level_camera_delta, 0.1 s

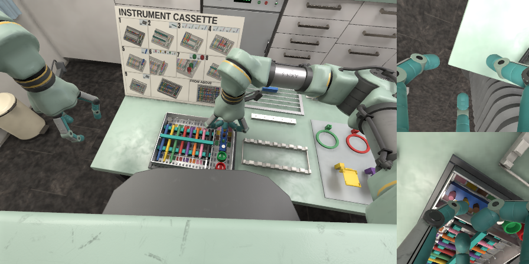R 90 514 330, 0 100 1, -14 1 -99, 10, tips 0 0 146, 17 10 108, -17 9 108. L -318 413 274, 0 100 -1, 76 0 65, 69, tips 0 43 147, 37 -21 147, -37 -21 147. Base. Head 2 59. Camera 556, 0 86 51, 100 0 0

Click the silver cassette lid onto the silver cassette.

R500502500500500500502t500497502i500499500m500500500 L500500500500500500501t500500500i500500500m500500500 B500500500 E499499
